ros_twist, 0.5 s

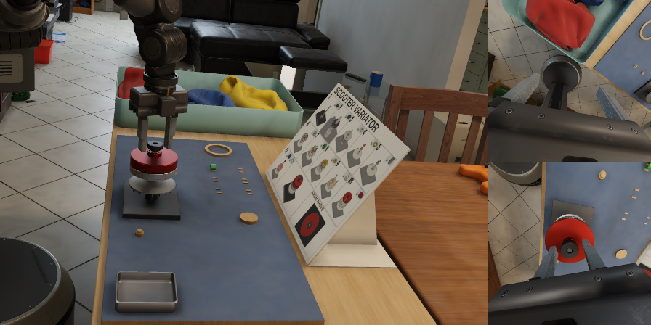R 286 -563 154, 0 0 -100, 100 3 0, 48. L 386 -28 324, 0 0 -100, 0 -100 0, 110. Base. Camera -190 -1580 623, 52 75 -40, 85 -52 13

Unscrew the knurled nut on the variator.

right_twist: {linear: {x: 0.001, y: 0.000, z: 0.000}, angular: {x: 0.00, y: 0.00, z: -1.03}}
right_gripper: {position: 0.048}
left_twist: {linear: {x: 0.000, y: 0.000, z: 0.000}, angular: {x: 0.00, y: 0.00, z: 0.00}}
left_gripper: {position: 0.110}
cmd_vel: {linear: {x: 0.000, y: 0.000}, angular: {z: 0.000}}
